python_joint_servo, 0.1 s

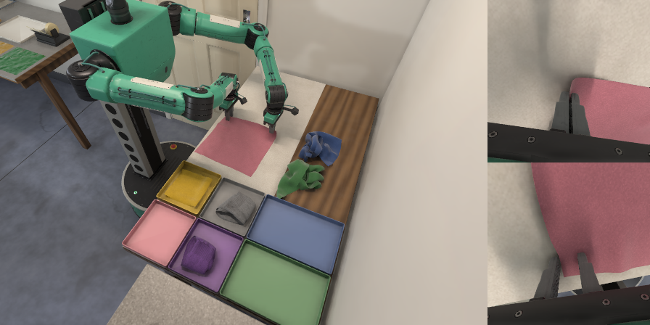R joints 87 -9 -114 94 86 -68 107, 400 163 13, 0 -2 -100, -4 -100 2, 25. L joints 75 30 -89 85 78 -82 52, 639 138 42, 0 0 -100, -7 -100 0, 2. Torso joints 617. Base. Camera 925 -778 1013, -26 56 -79, 90 43 0
right.servo_j([1.523, -0.161, -1.987, 1.632, 1.499, -1.185, 1.859])
right.gripper.move(0.025)
left.servo_j([1.315, 0.517, -1.561, 1.486, 1.355, -1.436, 0.914])
left.gripper.move(0.002)
torso.move(0.617)
base.move(0.000, 0.000, 0.000)

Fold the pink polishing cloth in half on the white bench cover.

right.servo_j([1.524, -0.150, -1.995, 1.651, 1.482, -1.178, 1.873])
right.gripper.move(0.018)
left.servo_j([1.316, 0.516, -1.561, 1.486, 1.355, -1.438, 0.915])
left.gripper.move(0.001)
